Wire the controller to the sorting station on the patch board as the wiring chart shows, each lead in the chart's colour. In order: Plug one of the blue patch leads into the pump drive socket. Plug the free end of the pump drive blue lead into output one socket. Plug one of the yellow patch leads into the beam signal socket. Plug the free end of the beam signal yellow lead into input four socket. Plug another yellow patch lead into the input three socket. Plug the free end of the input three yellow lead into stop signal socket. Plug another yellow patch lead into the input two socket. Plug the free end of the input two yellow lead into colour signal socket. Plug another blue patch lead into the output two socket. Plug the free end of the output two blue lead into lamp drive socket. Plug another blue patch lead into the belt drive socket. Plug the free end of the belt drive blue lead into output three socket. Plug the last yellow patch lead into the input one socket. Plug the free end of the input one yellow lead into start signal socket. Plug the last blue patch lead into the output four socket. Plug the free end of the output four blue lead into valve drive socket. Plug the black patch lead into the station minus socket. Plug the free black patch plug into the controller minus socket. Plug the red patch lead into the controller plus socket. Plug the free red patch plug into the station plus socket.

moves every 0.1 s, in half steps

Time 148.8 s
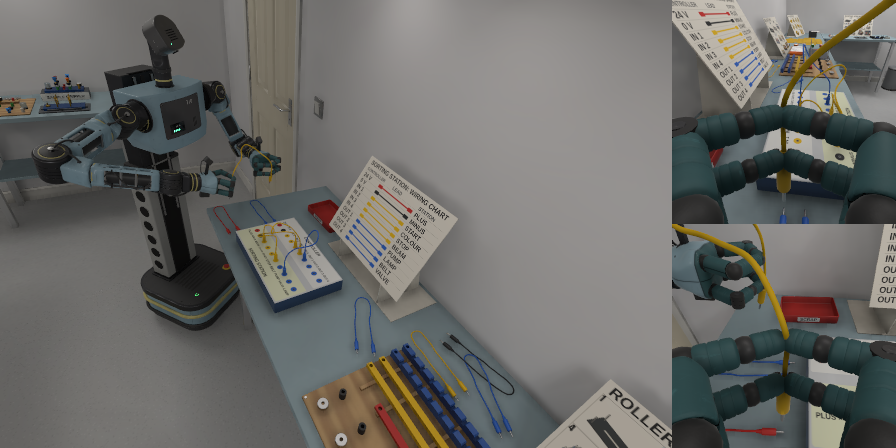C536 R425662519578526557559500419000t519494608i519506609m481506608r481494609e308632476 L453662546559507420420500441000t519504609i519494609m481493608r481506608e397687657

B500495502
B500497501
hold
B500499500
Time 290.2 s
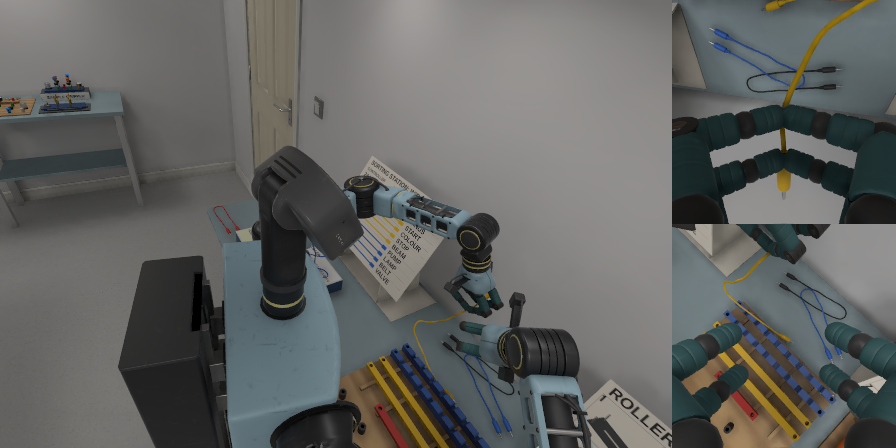C536 R587643350517577562597500474056t519463619i519536619m481536619r481463619e568638250 L597659388526596490446523581000t519505609i519494609m481494608r481507608e526620442

L489444526471410490500
L489446523469410490500
L491446519466410490500
L492446514463412490500i500519481
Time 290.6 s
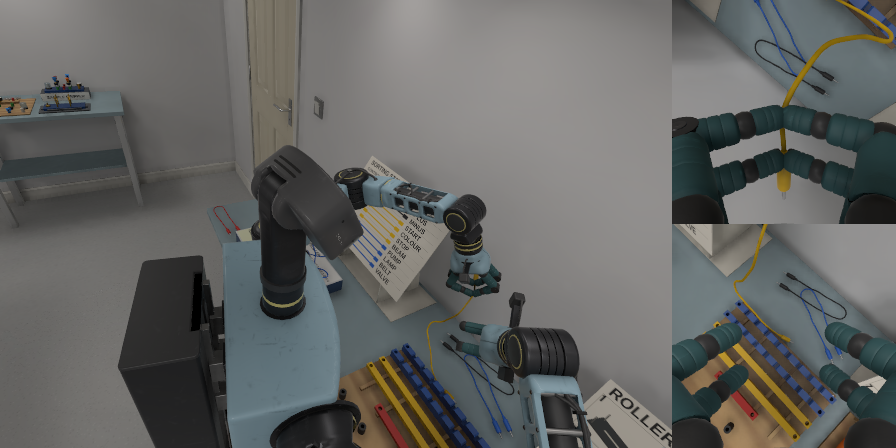C536 R587643350517577562597500474056t519463619i519536619m481536619r481463619e568638250 L596649392538592489415539535000t519505609i519494608m481494608r481507608e520618447

L493444507460414490500
L496440502456414489500e481484512
L497440494454414487500
L498438490452416487500
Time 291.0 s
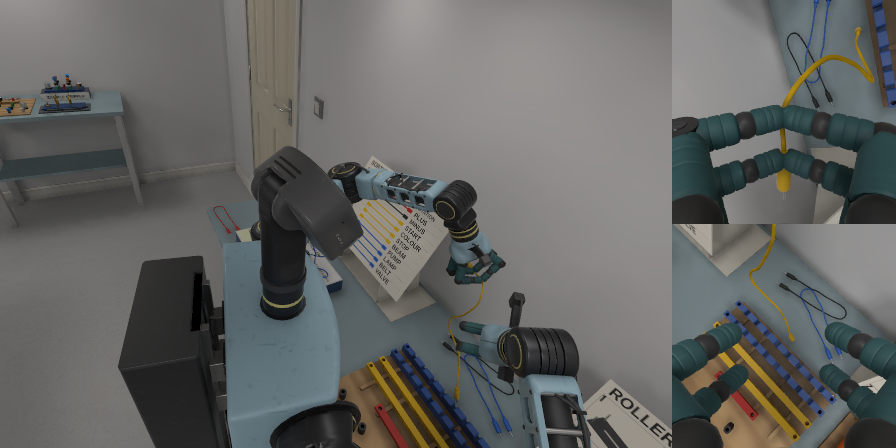C536 R587643350517577562597500474056t519463619i519536619m481536619r481463619e568638250 L595639392550586489415547476000t519505609i519494608m481494608r481507608e516615450

L498436487450418489500
L500434486447420489500
L501432484446422487500
L501432482444426486500
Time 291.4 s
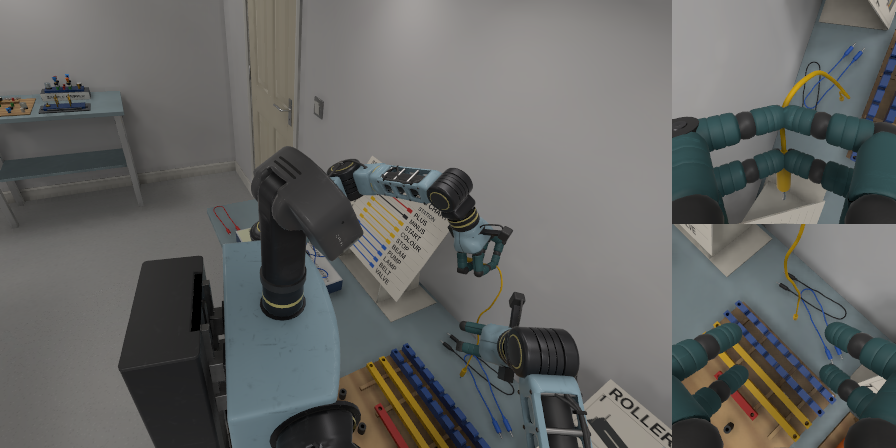C536 R587643350517577562597500474056t519463619i519536619m481536619r481463619e568638250 L596627390562578490443536426000t519504609i519494608m481494608r481507608e516613449

L501434482449434485500
L501440482454442487500
L500448486460452490500e508480488
L500452486466462493500
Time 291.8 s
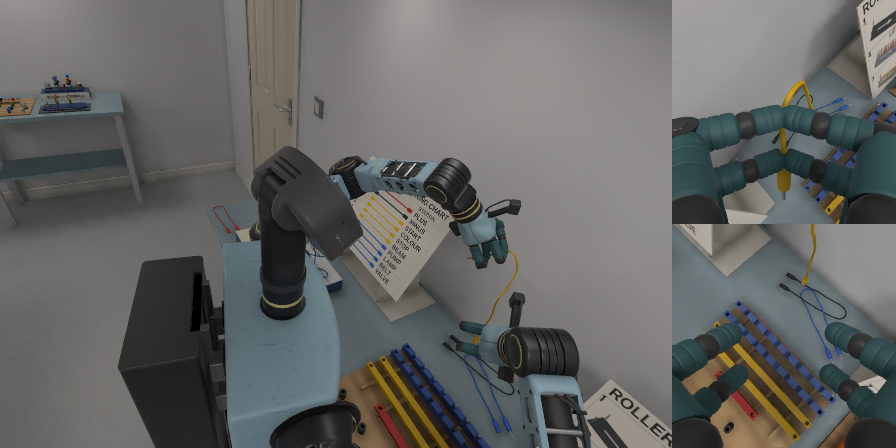C536 R587643350517577562597500474056t519463619i519536619m481536619r481463619e568638250 L597617387570571493475515404000t519504609i519494608m481494608r481507608e518610448

L500458489471470492500
L500462489476474494500
L500470492483480495500t500487488
L498476493487486496500t500489490i500516485m500515486r500485486
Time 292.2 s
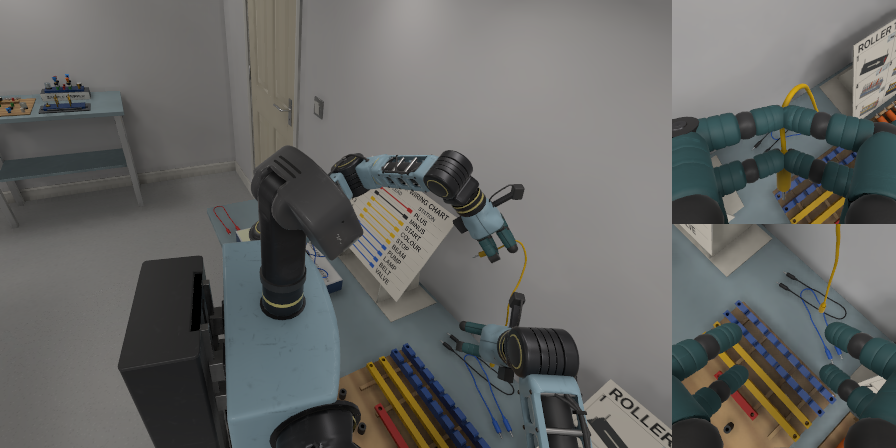C536 R587643350517577562597500474056t519463619i519536619m481536619r481463619e568638250 L597610385573568494490502401000t519504609i519494608m481494608r481507608e519607446

Lt500492493i500513489m500511490r500489490
Lt500494495i500510493m500508494r500492494
hold
L497498500
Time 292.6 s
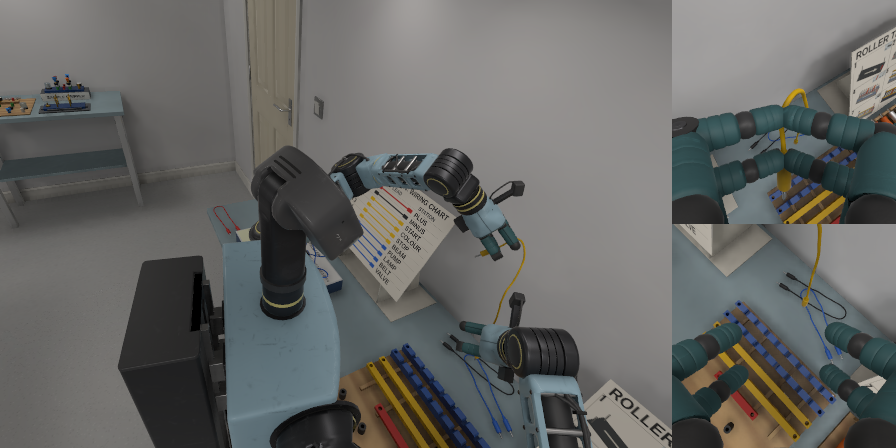C536 R587643350517577562597500474056t519463619i519536619m481536619r481463619e568638250 L597609385574567494492500400000t519505609i519494609m481494608r481507608e519607445

Lt500493495
hold
hold
hold
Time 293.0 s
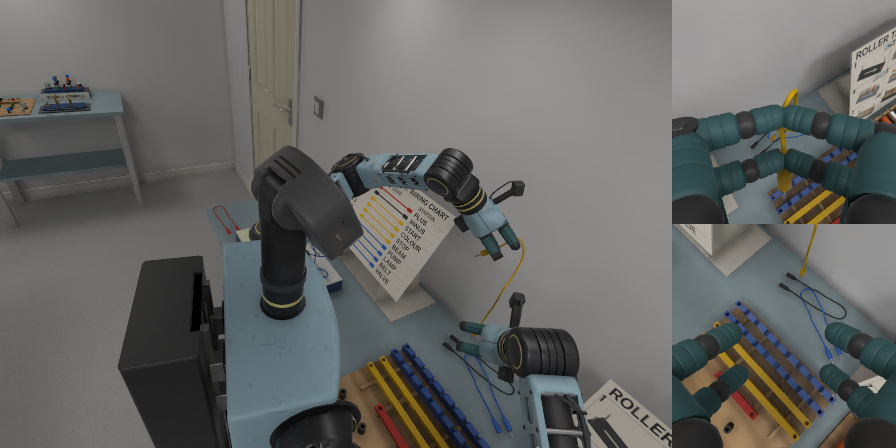C536 R587643350517577562597500474056t519463619i519536619m481536619r481463619e568638250 L597609385574567494492500400000t519505609i519494609m481494608r481507608e519607445

hold
hold
hold
hold
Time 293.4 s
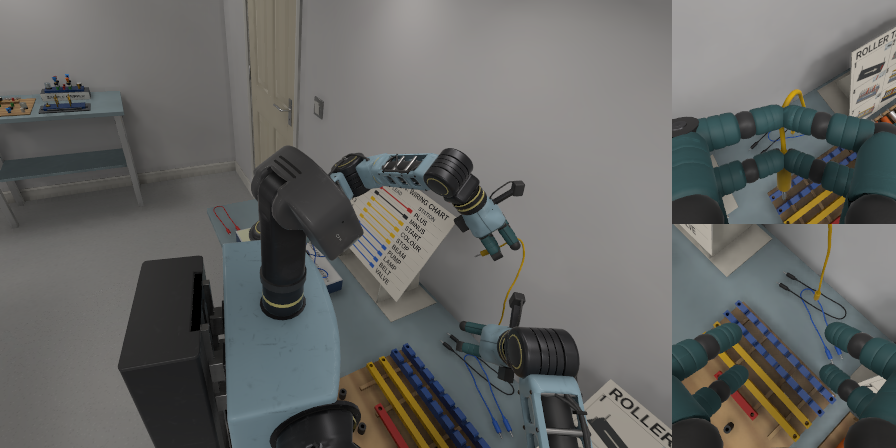C536 R587643350517577562597500474056t519463619i519536619m481536619r481463619e568638250 L597609385574567494492500400000t519505609i519494609m481494608r481507608e519607445

hold
hold
hold
hold
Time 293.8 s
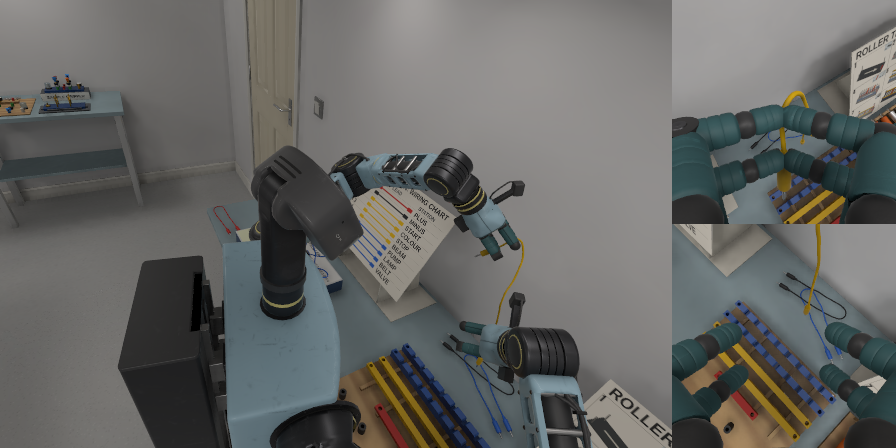C536 R587643350517577562597500474056t519463619i519536619m481536619r481463619e568638250 L597609385574567494492500400000t519505609i519494609m481494608r481507608e519607445

hold
hold
hold
B499500502
